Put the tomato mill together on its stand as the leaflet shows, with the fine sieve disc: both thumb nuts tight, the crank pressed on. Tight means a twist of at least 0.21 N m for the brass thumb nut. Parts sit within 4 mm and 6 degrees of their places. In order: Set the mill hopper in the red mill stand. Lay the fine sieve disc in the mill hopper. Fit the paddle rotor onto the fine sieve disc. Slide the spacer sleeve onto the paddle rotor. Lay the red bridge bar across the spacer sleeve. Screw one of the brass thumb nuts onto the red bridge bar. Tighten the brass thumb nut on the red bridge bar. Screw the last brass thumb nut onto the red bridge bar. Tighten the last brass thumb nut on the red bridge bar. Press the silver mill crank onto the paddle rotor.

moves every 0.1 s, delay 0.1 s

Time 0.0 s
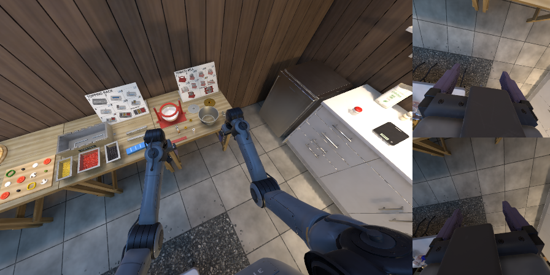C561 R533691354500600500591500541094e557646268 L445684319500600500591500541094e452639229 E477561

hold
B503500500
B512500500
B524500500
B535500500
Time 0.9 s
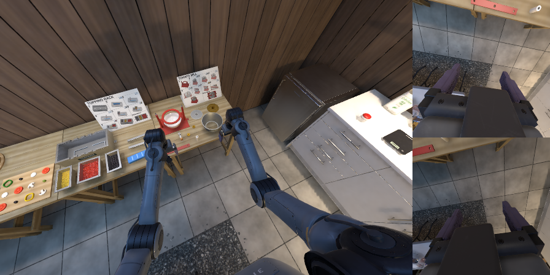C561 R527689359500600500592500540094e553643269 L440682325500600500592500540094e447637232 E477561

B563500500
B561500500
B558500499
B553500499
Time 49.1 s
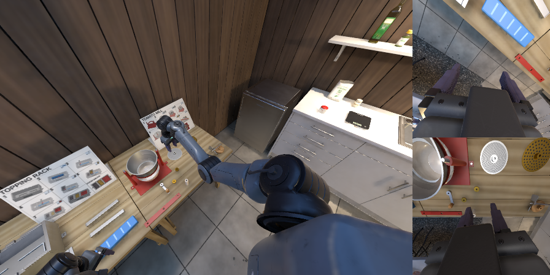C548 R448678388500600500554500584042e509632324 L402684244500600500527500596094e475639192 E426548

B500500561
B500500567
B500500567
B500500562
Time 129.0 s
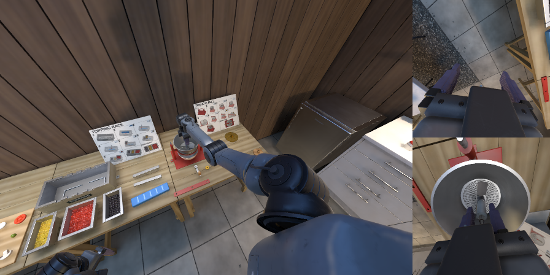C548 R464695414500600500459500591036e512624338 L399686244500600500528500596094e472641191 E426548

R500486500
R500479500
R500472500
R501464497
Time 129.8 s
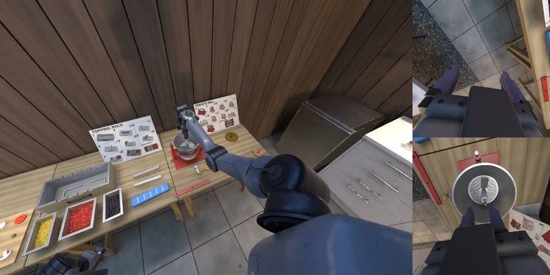C548 R465675409499600501459499591036e514631332 L398686244500600500528500596094e471641191 E426548

R510510456
R509515458
R508519458499500500503e519523468
R506522459
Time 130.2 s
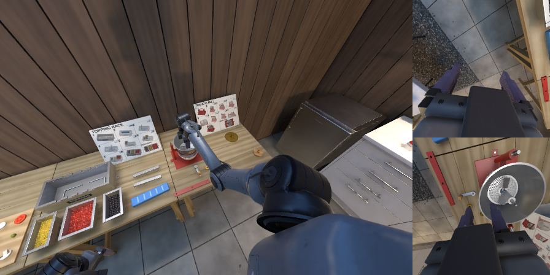C548 R469678390500600500460500592041e520644317 L399686244500600500528500596094e471641191 E426548

R505524461
R504526464
R505528465500500500505
R505530466
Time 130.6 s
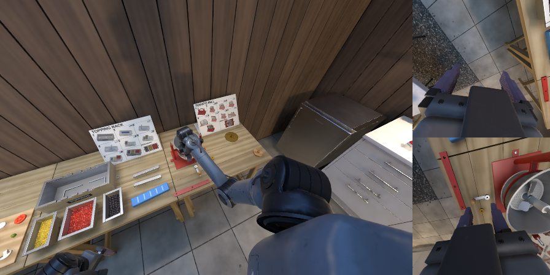C548 R472688372500600500460500592044e528652304 L399686244500600500528500596094e471641191 E426548

R504532467
R504533468
R504534470 L500500500
R504536473
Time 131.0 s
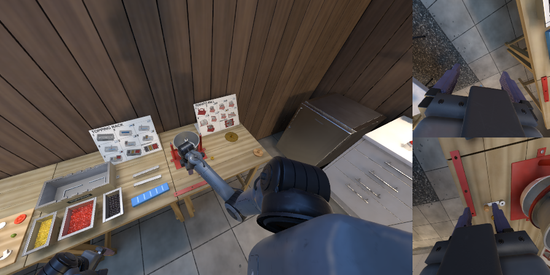C548 R474702357500600500460500592049e536656292 L399686244500600500528500596094e471641191 E426548

R504537476
R503534481
R503529487
R502521492500500500500
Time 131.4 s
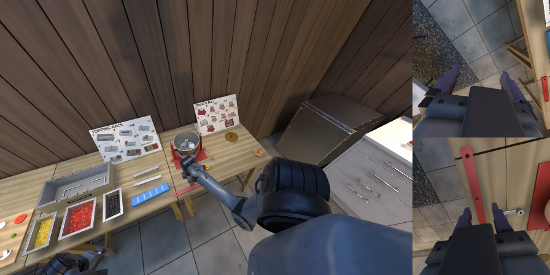C548 R476718347500600500460500592049e542657285 L399686244500600500528500596094e472641191 E426548

R502515496
R501508499
hold
hold
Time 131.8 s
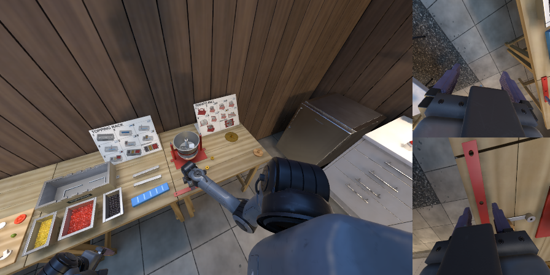C548 R476726344500600500460500592049e543657284 L399686244500600500528500596094e472641191 E426548

hold
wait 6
R500503500500500500493
R500508500
R500512500
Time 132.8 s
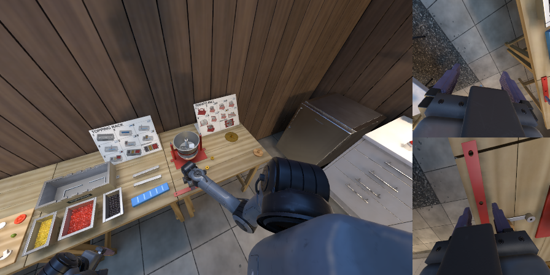C548 R476726344500600500460500592049e542657284 L399686244500600500528500596094e472641191 E426548

R500514500
R500515500
R500515500
R500512500
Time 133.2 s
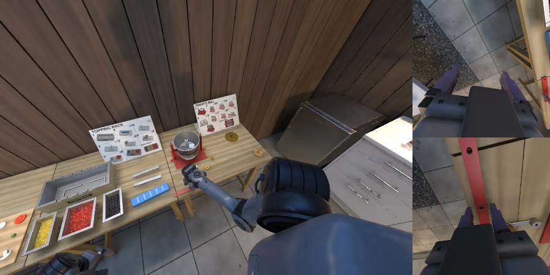C548 R476732344500600500460500592042e541657285 L399686244500600500528500596094e472641191 E426548

R500508500
R500505500
hold
hold
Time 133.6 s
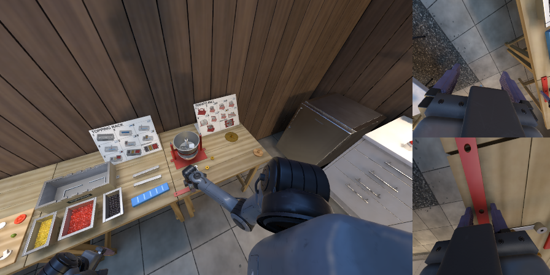C548 R476736344500600500460500592042e541657285 L399686244500600500528500596094e472641191 E426548

hold
R500500500500500500494
hold
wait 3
R500500500500500500494
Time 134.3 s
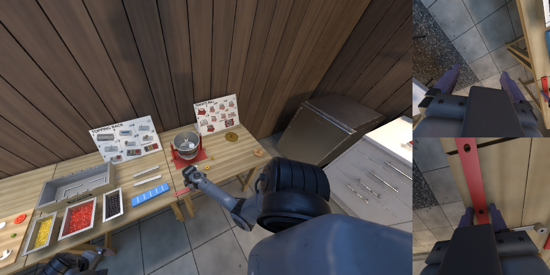C548 R476736345500600500460500592036e541657285 L399686244500600500528500596094e472641191 E426548

hold
R500500500500500500494
hold
R500500500500500500494
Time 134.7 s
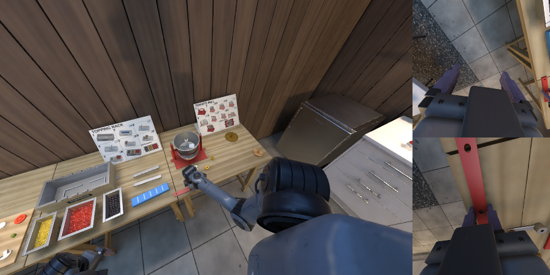C548 R476736345500600500460500592028e541657285 L399686244500600500528500596094e472641191 E426548

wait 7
R500497500
R500495500
R500493500
R500491500
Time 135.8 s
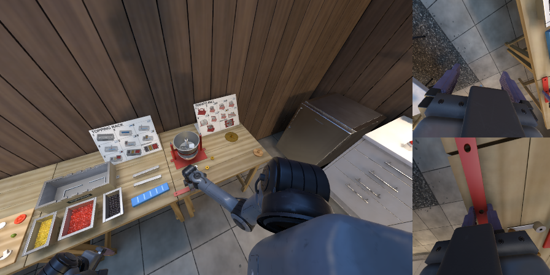C548 R476735344500600500460500592028e541657285 L399686244500600500528500596094e472641191 E426548

R500490500
R499491500
R500493500
R500494500
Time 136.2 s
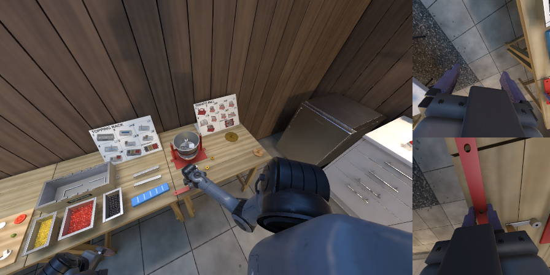C548 R476731344500600500460500592028e542657285 L399686244500600500528500596094e472641191 E426548

hold
hold
hold
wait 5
R500495501
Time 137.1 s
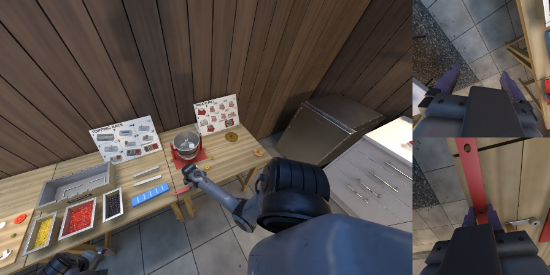C548 R476730344500600500460500592028e542657284 L399686244500600500528500596094e472641191 E426548

R500490501
R500486502
R499483503
R498478506
